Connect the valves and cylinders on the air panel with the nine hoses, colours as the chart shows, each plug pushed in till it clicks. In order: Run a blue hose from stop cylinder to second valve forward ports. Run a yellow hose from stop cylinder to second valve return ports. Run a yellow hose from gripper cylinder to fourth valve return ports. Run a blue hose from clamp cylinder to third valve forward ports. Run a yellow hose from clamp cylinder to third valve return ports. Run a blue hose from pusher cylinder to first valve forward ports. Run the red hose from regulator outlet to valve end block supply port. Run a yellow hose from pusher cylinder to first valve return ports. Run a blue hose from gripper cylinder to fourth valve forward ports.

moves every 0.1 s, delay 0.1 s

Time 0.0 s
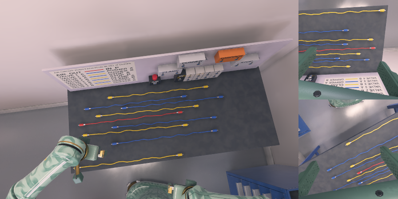C576 R527712214500600500401500516110e596670198 L434704249500600500401500515110e386672201

hold
R500502499 L500502500
R500508500e501503499 L500508500e500504499
R500516501e501508500 L500516500e500510499
R501522501e501515502 L500522501e499517501
R500526501e502519504 L500526501e498520501
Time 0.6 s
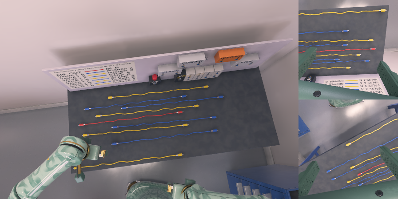C576 R527719214500600500401500516110e597674199 L435711250500600500401500515110e386677201

R500526500e502520505 L500526500499500500500e498521502
R500522499499500500500e502519505 L500522500e498518502
R501516499e501516504 L500516499e499514500
R500517500e501516504 L500517499e499514499
R500520499e501519505 L500520499e499516499
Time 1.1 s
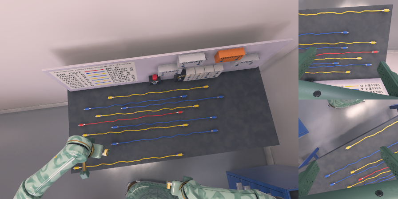C576 R527730214500600499401500516110e597682201 L435722250500600500401500515110e385685201

R500522499e501521506 L500521500e499515499
R500520500e501520506 L500520499e499513498
R500517499e501517505 L500517498501500500500e499511497
R500511498501500500500e501513504 L500511498e500509496
R500504497 L500503498e501504497
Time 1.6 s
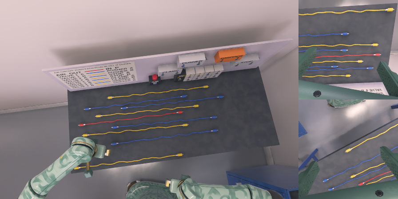C576 R527741214500600499401500516110e598693204 L435733250501600500401500514110e384693200

Le501500498
hold
hold
hold
hold
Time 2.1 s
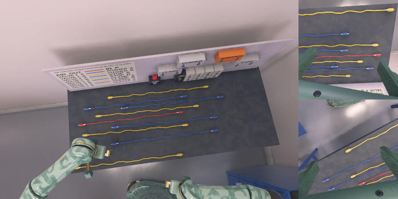C576 R527741214500600500401500516110e598694204 L435733249501600500401501515110e385694199

hold
R498501498499500502500e500499499
R496502496497499504500e502499498
R494503494495499505500e504500498
R491503491494500508500e505502498
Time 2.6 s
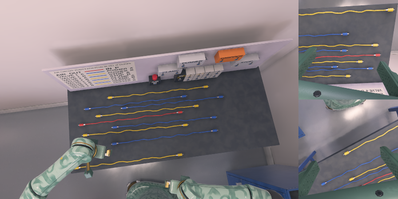C576 R526742213496600497401497515110e598694204 L435733249501600500401501515110e385693199

R488503489492501510500e507502497
R485502488490501512500e507502497
R482500487489503515500e509503496
R479497487487505518500e512504495
R476493488486508520500e512503494
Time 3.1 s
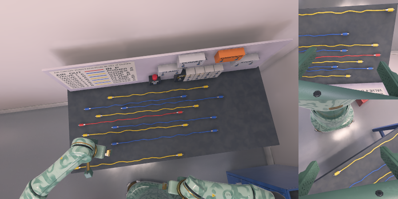C576 R517743207473594481405477521110e602695202 L434733249501600500401501515110e385694199

R474487491484511522500e513505494
R472482495483515524500e514506493
R472477503482519525500e515506492
R474472513481523526500e514507492
R478469525481527525500e516507491
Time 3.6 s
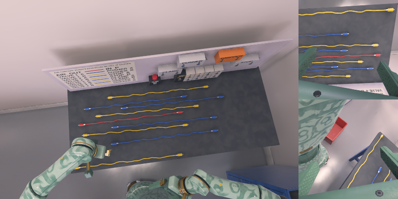C576 R502734206430565470432451555110e608697199 L435733249501600500401501515110e385694199

R484470537480532524500e514507491
R493473549479535523500e515507490
R505479560479538521500e516507489
R518489566479540517500e515508489
R531500569478542514500e514508489
